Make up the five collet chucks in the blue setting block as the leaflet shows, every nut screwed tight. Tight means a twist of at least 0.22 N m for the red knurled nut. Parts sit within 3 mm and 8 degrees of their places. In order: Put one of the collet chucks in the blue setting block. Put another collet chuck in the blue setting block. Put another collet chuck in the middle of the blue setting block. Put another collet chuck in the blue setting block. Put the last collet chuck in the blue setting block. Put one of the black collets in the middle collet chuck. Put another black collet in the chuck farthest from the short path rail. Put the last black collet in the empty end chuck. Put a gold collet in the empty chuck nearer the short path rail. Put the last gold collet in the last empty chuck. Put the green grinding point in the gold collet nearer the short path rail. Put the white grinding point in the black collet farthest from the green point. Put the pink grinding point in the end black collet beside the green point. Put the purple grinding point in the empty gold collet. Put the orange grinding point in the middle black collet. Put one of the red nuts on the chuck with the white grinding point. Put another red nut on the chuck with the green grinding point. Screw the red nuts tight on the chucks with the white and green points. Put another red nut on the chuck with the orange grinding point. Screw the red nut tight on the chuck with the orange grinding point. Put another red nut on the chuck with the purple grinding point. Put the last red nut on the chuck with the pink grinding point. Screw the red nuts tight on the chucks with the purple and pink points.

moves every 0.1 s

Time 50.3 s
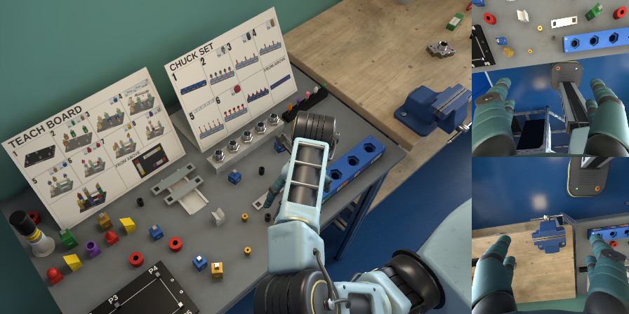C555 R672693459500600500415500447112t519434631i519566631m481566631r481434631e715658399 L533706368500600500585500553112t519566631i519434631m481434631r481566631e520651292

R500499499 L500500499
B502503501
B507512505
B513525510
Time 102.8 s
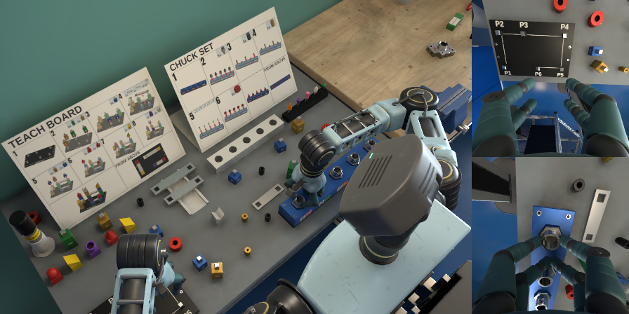C555 R547763401500600499426500568019t518483630i519518630m481505630r481495630e616712435 L458734324500600500575500566044t519530631i519470631m481470631r481530631e467679247

hold
R501500499t500510497i500482493m500483491r500517491
Rt500499500i500499500m500501500r500501500
Rt500498500i500502500m500502500r500498500
Rt500496500i500504500m500504500r500496500
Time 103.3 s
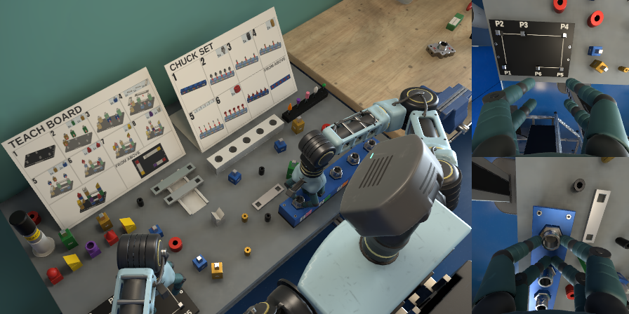C555 R547763400500600499426500567024t518481630i519521631m481508631r481493631e616713435 L459734324500600500575500566044t519530631i519470631m481470631r481530631e467679247

Rt500489500i500510500m500515500r500484500
Rt500488501i500513500m500519500r500480500
Rt500494501i500509500r500482500
Ri500501500m500510500
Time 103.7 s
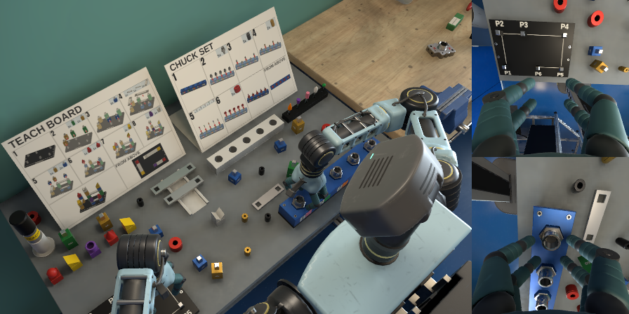C555 R547763400500600499426500567045t518471631i519532631m481525631r481475631e616713435 L458734323500600500575500566044t519530631i519470631m481470631r481530631e467679247

Ri500497500
hold
R501494500
R501485499m500501500
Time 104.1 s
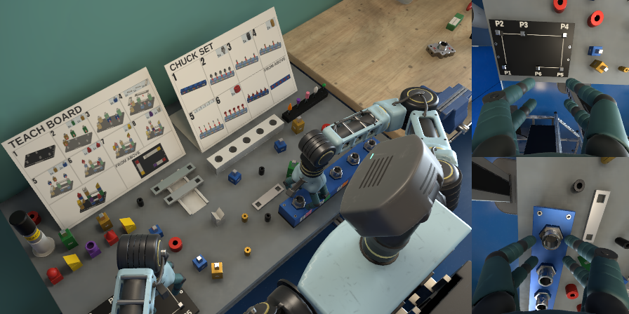C555 R547762400500600499426500567041t518472631i519529631m481527631r481472631e616712435 L458734324500600500575500566044t519530631i519470631m481470631r481530631e467679247

R498476498501489500500
R492473495501470500500e483488504
R484477491500452499500e474489505
R479485489500441499500e468493503
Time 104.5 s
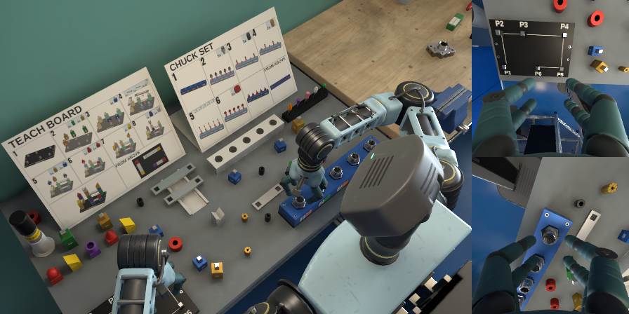C555 R544754399500600500406500534041t518472631i519528631m481528631r481472631e611709436 L459734323500600500575500566044t519530631i519470631m481470631r481530631e467679247

R477494488500438499500e467497501
R478499488500437500500
R479502488500437500500
R480503489500437501500
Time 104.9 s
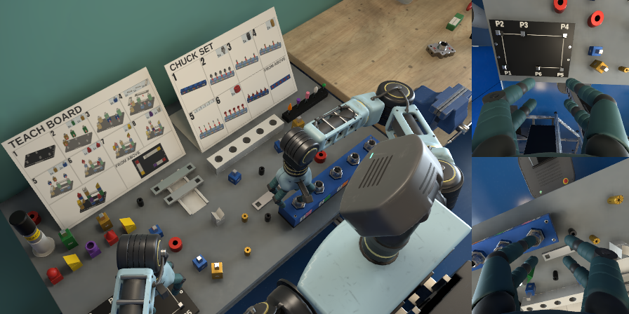C555 R535753395501600500409501458041t518472631i519528631m481528631r481472631e600708436 L458734323500600500575500566044t519530631i519470631m481470631r481530631e467679247

R481505490500437501500
R481506490500437501500
R482507490500437500500
R482508490500437501500e479499495
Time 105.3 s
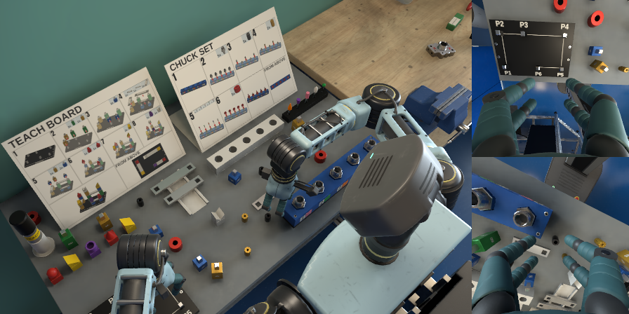C555 R528756391501600500465500406041t518472631i519528631m481528631r481472631e591709435 L458734323500600500575500566044t519530631i519470631m481470631r481530631e467679247

R483511490500437501500e479498494
R483514491500437501500
R486518492500438500500
R488522493500440501500
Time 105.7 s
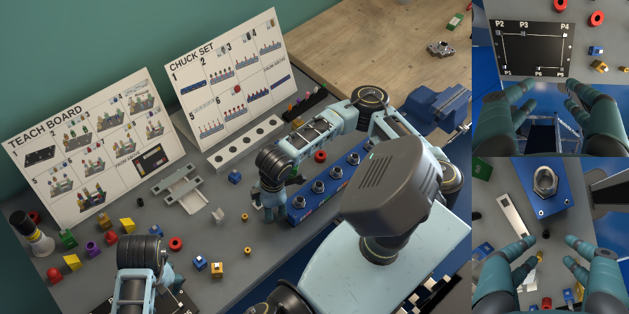C555 R522761388501600500541500409040t518472631i519528631m481528631r481472631e584709433 L458734323500600500575500566044t519530631i519470631m481470631r481530631e467679247

R492523495500448501500
R496522497500460501500
R499516498500474501500
hold
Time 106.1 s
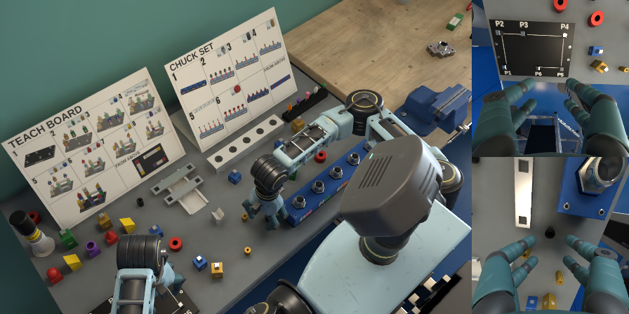C555 R520769387500600500578500437040t518472631i519528631m481528631r481472631e582712431 L458734323500600500575500566044t519530631i519470631m481470631r481530631e467679247

hold
R502500500500499500500
hold
hold
hold
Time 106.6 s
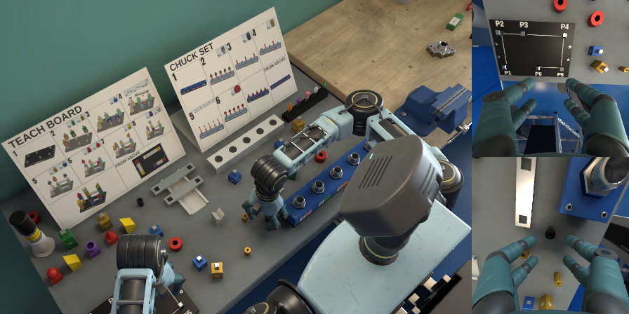C555 R520769387500600500579500439040t518472631i519528631m481528631r481472631e582712431 L458734323500600500575500566044t519530631i519470631m481470631r481530631e467679247

R501505500t500505500i500495500m500495500r500505500
R502510501500501501500
R502514501t500505500r500505500
R502513501t500505500i500496500m500496500r500505500
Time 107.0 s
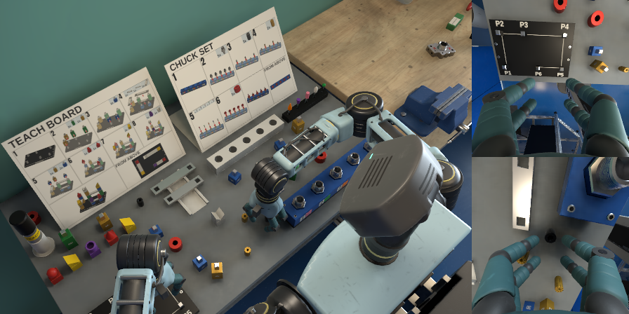C555 R520773387500600500578500438031t518477631i519524631m481523631r481477631e582713431 L458734323500600500575500566044t519530631i519470631m481470631r481530631e467679247

R502509500t500505500i500496500m500496500r500505500
Rt500505500i500496500m500496500r500505500
Rt500505500i500496500m500496500r500505500
Rt500505500i500496500m500496500r500505500
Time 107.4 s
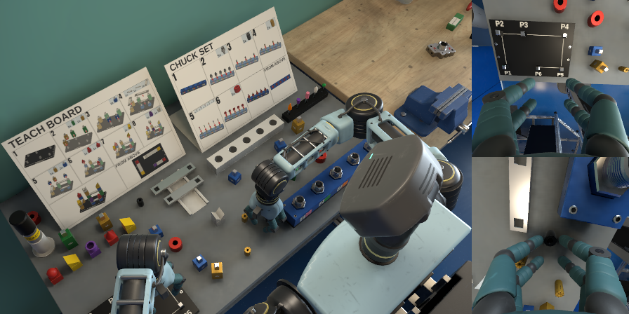C555 R520774387500600500578500438020t518483631i519519631m481519631r481482631e583714431 L458734323500600500575500566044t519530631i519470631m481470631r481530631e467679247

Rt500505500i500496500m500496500r500505500
Rt500505500i500496500m500496500r500505500
Rt500501500i500496500m500496500r500505500
Ri500501500m500496500r500505500
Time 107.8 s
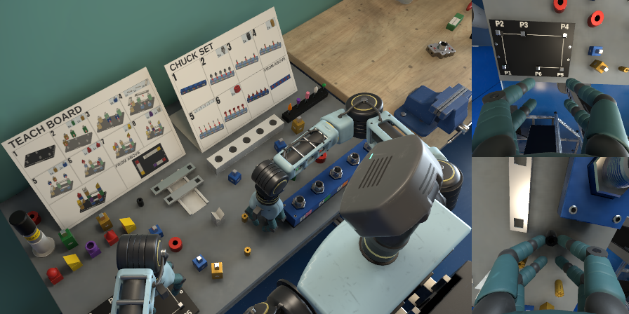C555 R520774387500600500578500438015t518486632i519517631m481515631r481488631e583714431 L458734323500600500575500566044t519530631i519470631m481470631r481530631e467679247

Rm500496500r500505500
Rm500502500r500505500
Rr500505500
Ri500499500m500501500r500503500
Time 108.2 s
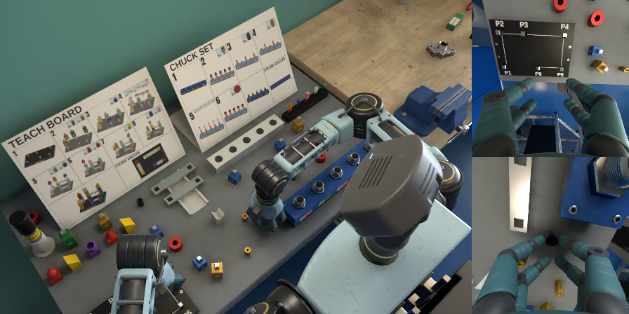C555 R520774387500600500578500438017t518486631i519519631m481515631r481493631e583714431 L458734323500600500575500566044t519530631i519470631m481470631r481530631e467679247

Rt500505498i500493498m500492498r500505497
Rt500509496i500487495m500486495r500510494
Rt500511495i500483493m500483493r500513492
Ri500484494r500511494
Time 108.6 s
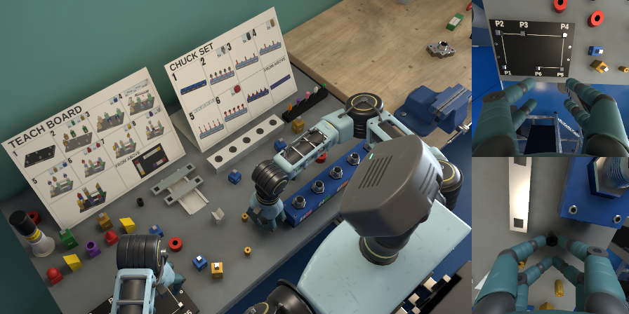C555 R520774387500600500578500438013t518488630i519517630m481508629r481497629e583714431 L458734323500600500575500566044t519530631i519470631m481470631r481530631e467679247

hold
R501498500
R501490500500501500500
R502479501500503500500
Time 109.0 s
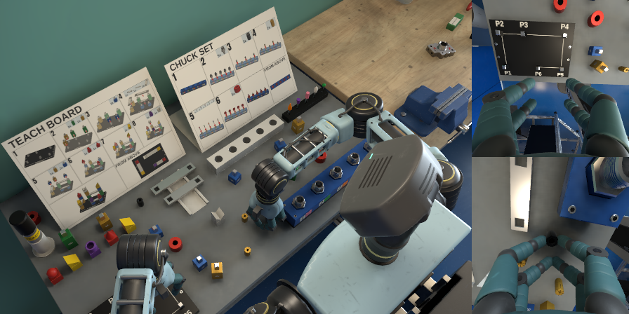C555 R520772387500600500578500437012t518488630i519517630m481508629r481497629e583714431 L458734323500600500575500566044t519530631i519470631m481470631r481530631e467679247

R506464503500507500500
R511453507500511500500e508477507
R522452515500515500500
R533459523500519499500
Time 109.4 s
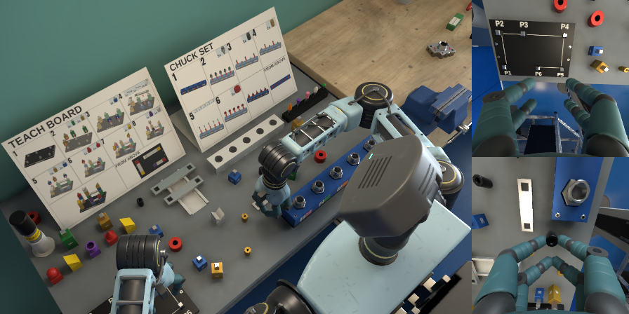C555 R524757391499600500568501427012t518488630i519517630m481508629r481497629e586707434 L458734323500600500575500566044t519530631i519470631m481470631r481530631e467679247

R544472530499522499500
R550484535499523499500
R553493537500524499500
R554496537500524499500
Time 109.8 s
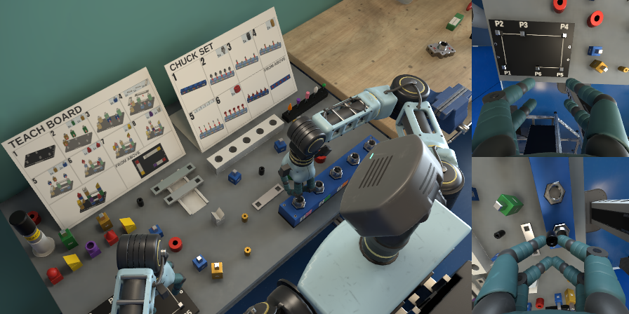C555 R542751403499600500545500411012t518488630i519517630m481508629r481497629e607704437 L458734324500600500575500566044t519530631i519470631m481470631r481530631e467679247

R554497537500524499500
R554497537500522499500
R552499536500519499500
R548501533500516499500
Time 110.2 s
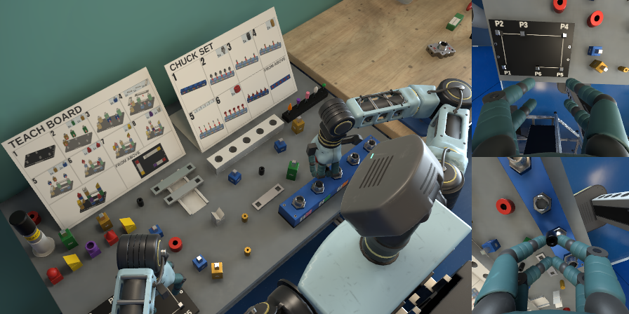C555 R560751416499600500521500402012t518488630i519517630m481508629r481497629e633702431 L459734324500600500575500566044t519530631i519470631m481470631r481530631e467679247

R537506525500512499500
R525509516500508499500
R513508508
hold
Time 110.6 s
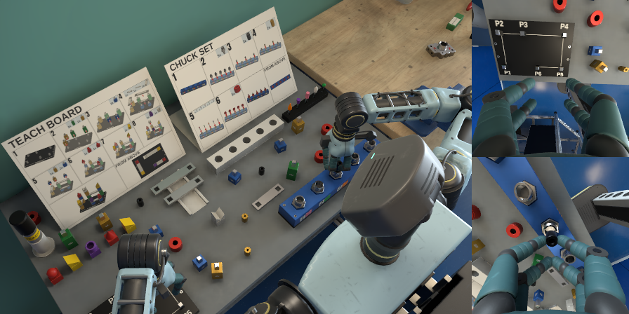C555 R568753421499600499512499401012t518488630i519517630m481508629r481497629e645700424 L459734324500600500575500566044t519530631i519470631m481470631r481530631e466679247

hold
R501500499501500499500
hold
hold
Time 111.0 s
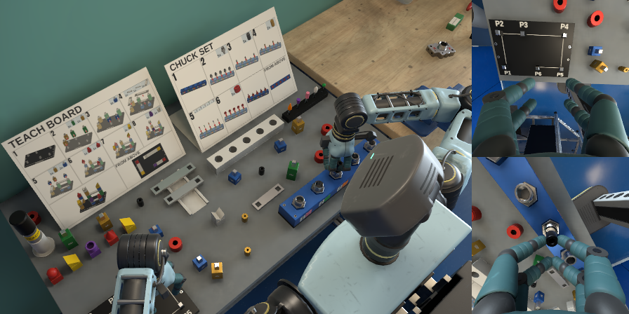C555 R568754421500600500512500401012t518488630i519517630m481508629r481497629e645701424 L459734324500600500575500566044t519530631i519470631m481470631r481530631e466679247

R501502500
R501504501
R501508501
R501511500
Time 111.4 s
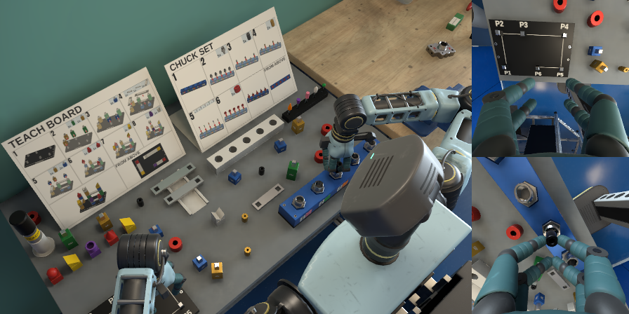C555 R568756422500600500512500401012t518488630i519517630m481508629r481497629e645701424 L459734324500600500575500566044t519530631i519470631m481470631r481530631e466679247

R501512500t501508497i500484493
R501510500
R501507499
R501505499
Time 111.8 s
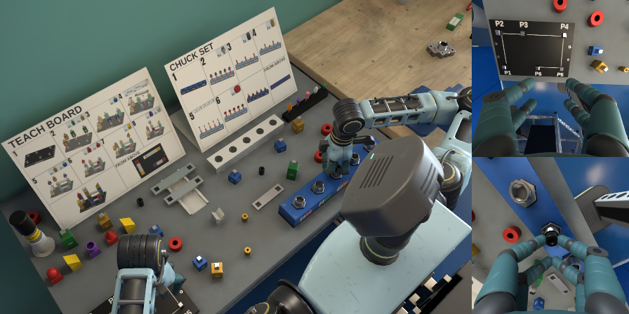C555 R569759422500600500512500401012t519488630i519516630m481508629r481497629e645702424 L459734324500600500575500566044t519530631i519470631m481470631r481530631e466679247

hold
hold
hold
Rt500507498i500488496m500491496r500508496
Rt500502499i500496499m500497499r500503499
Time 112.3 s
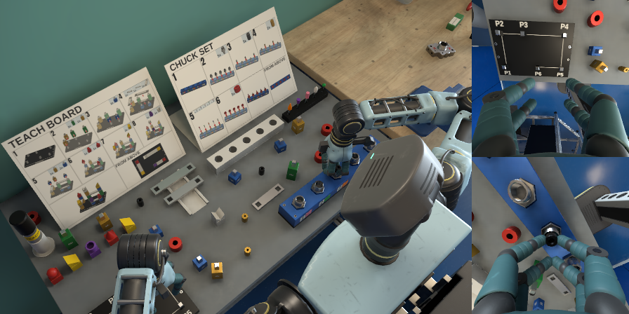C555 R569760422500600500512500401013t519487630i519516630m481508629r481497629e645702424 L459734324500600500575500566044t519530631i519470631m481470631r481530631e466679247

Rt500499500i500501500m500501500r500499500
Rt500497500i500503500m500503500r500497500
Rt500495500i500505500m500505500r500495500
Rt500485500i500515500m500516501r500480501
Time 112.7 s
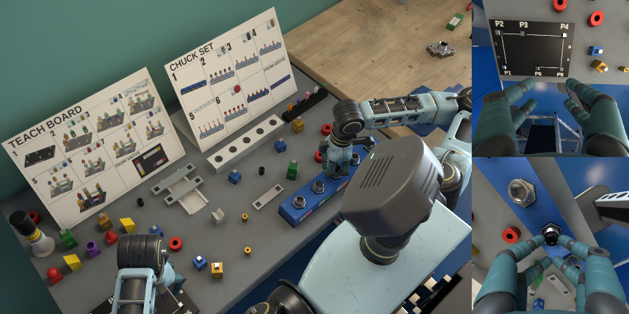C555 R569760422500600500512500401019t519484631i519519631m481511630r481494629e645702424 L459734324500600500575500566044t519530631i519470631m481470631r481530631e466679247

Rt500487500i500512500m500516501r500479501
Rt500491500i500506500m500513501r500482501
Rr500490501
hold
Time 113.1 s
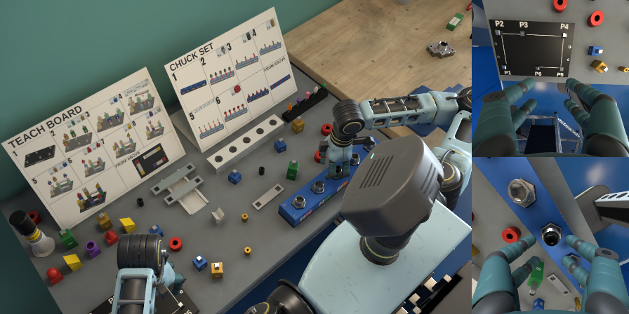C555 R569760422500600500512500401041t519472631i519529631m481526631r481474630e645702424 L459734324500600500575500566044t519530631i519470631m481470631r481530631e466679247

R501498500m500502500
R501491500
R499482500500501500500
R488475502500504500500
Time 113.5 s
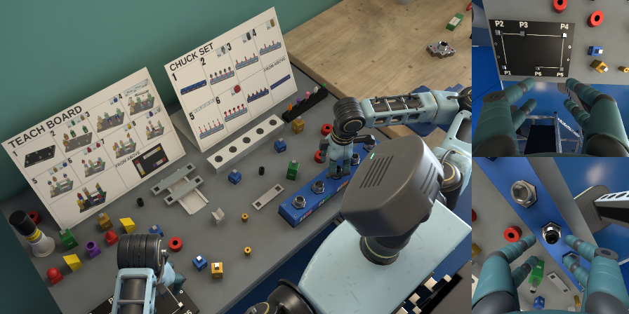C555 R569757422500600500511500401041t519472631i519529631m481528631r481472631e645701424 L459734324500600500575500566044t519530631i519470631m481470631r481530631e466679247

R474473504500507500500e470496518
R458482508500511500500
R448493510500514500500
R443502511500517501500
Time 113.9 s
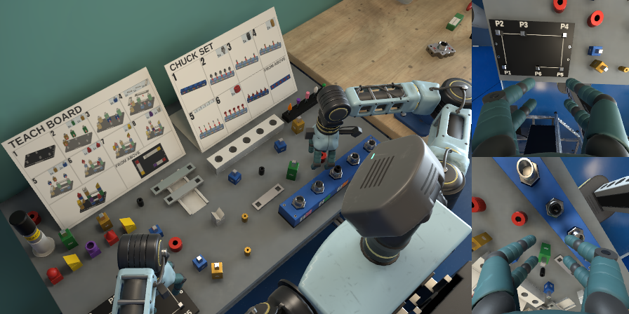C555 R556750425501600500499500400041t519472631i519529631m481528631r481472631e631701432 L459734324500600500575500566044t519530631i519470631m481470631r481530631e466679247

R442506510501519501500
R442507510501519501500
R442508510501519501500
R443512510501519501500
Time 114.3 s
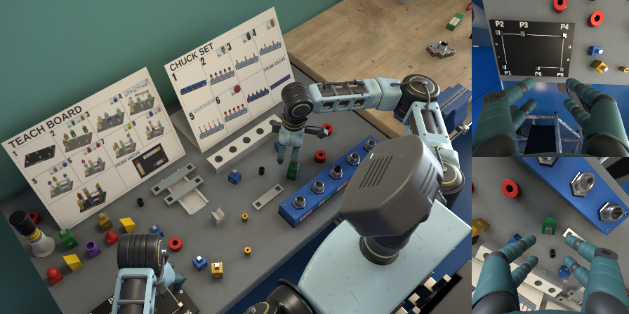C555 R535752429501600499477500403041t519472631i519529631m481528631r481472631e610704437 L459734324500600500575500566044t519530631i519470631m481470631r481530631e467679247

R446518510501518502500
R456528508501516502500
R468536507501513502500e470513494
R482535504501509501500e482512495
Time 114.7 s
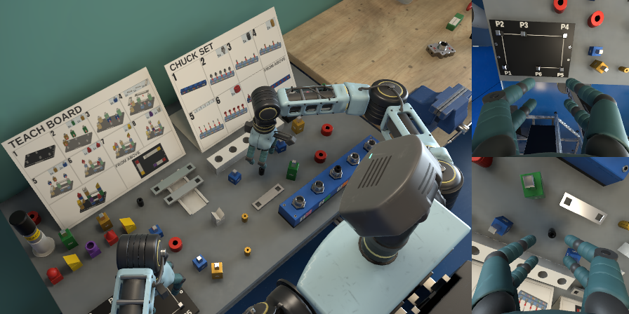C555 R518761432501600499457500410041t519472631i519529631m481528631r481472631e594708435 L458734324500600500575500566044t519530631i519470631m481470631r481530631e467679247

R492527502501506502500e492509497
R499517501
hold
R502502500
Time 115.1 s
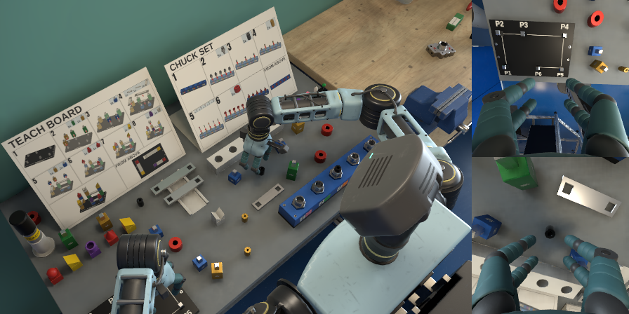C555 R515768433500600500453500412041t519472631i519529631m481528631r481472631e592710435 L458734324500600500575500566044t519530631i519470631m481470631r481530631e467679247

hold
R501500499500500500500
Rt500504500i500496500m500496500r500505500
R502505499
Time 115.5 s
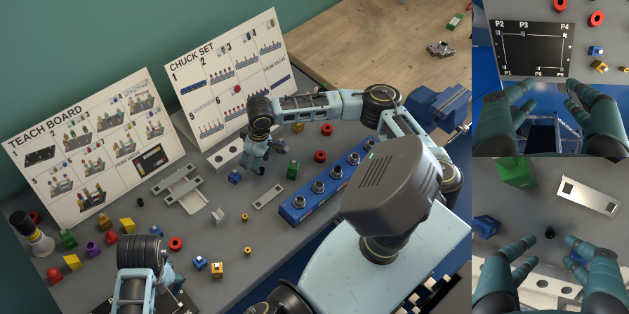C555 R515769433500600500453500412037t519474631i519527631m481527631r481474631e592710435 L458734323500600500575500566044t519530631i519470631m481470631r481530631e467679247

R502510499t500504500i500496500m500496500r500505500
R502515500t500504500i500496500m500496500r500505500
R502515500t500504500i500496500m500496500r500505500
R502510500500500500500t500504500i500496500m500496500r500505500
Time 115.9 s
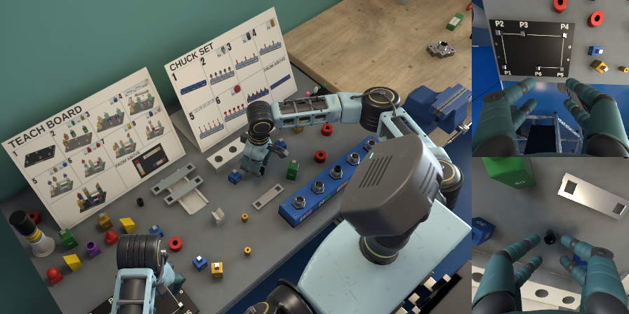C555 R516774433500600500453500412028t519478631i519523631m481522631r481480631e592712434 L458734324500600500575500566044t519530631i519470631m481470631r481530631e467679247

Rt500504500i500496500m500496500r500505500
Rt500504500i500496500m500496500r500505500
Rt500504500i500496500m500496500r500505500
Rt500504500i500496500m500496500r500505500
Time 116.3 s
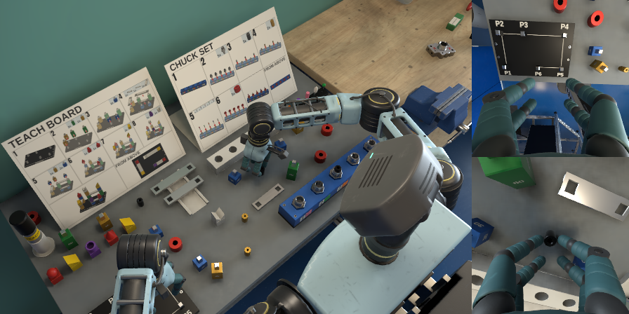C555 R516774433500600500453500412019t519483631i519518631m481518631r481485631e592712434 L458734323500600500575500566044t519530631i519470631m481470631r481530631e467679247

Rt500504500i500496500m500496500r500505500
Rt500504500i500496500m500496500r500505500
Rt500499500i500501500m500501500r500505500
Rr500505500
